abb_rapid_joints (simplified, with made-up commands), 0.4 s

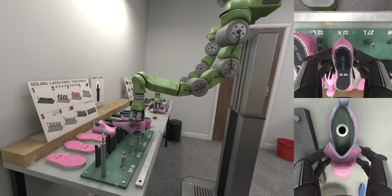R joints 22 22 15 44 29 -97 -81, 535 -380 820, 0 0 -100, 3 100 0, 67, tips 18 -44 147, 18 39 147, -18 42 147, -18 -42 147. L joints 15 2 39 59 43 -121 -65, 530 310 924, 5 0 -100, 3 100 0, 37, tips 19 25 146, 18 -27 146, -18 -26 147, -18 30 146. Torso joints 841. Base. Camera 305 1008 1219, 24 -95 -18, -97 -25 5
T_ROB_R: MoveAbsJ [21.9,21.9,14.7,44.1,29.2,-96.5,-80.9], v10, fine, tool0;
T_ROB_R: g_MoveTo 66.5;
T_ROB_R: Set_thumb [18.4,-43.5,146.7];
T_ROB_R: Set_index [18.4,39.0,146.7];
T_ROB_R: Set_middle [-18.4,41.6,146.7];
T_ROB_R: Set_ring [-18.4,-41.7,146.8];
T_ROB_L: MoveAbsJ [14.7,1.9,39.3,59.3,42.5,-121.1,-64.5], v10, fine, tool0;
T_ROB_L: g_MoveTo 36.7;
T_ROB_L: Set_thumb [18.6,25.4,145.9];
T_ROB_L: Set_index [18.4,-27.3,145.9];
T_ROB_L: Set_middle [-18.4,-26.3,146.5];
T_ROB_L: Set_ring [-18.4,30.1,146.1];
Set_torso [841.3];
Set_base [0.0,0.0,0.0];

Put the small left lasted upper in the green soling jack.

T_ROB_R: MoveAbsJ [21.8,21.6,14.9,44.3,29.3,-96.7,-80.7], v10, fine, tool0;
T_ROB_R: g_MoveTo 58.2;
T_ROB_R: Set_thumb [18.4,-35.1,146.7];
T_ROB_R: Set_index [18.4,38.6,146.9];
T_ROB_R: Set_middle [-18.4,42.1,146.7];
T_ROB_R: Set_ring [-18.4,-42.9,146.8];
T_ROB_L: MoveAbsJ [14.8,1.6,39.3,59.6,42.5,-120.9,-64.7], v10, fine, tool0;
T_ROB_L: g_MoveTo 22.3;
T_ROB_L: Set_thumb [18.6,15.9,143.6];
T_ROB_L: Set_index [18.4,-13.6,142.6];
T_ROB_L: Set_middle [-18.4,-11.6,142.1];
T_ROB_L: Set_ring [-18.4,13.0,141.4];
Set_base [0.0,0.1,0.0];
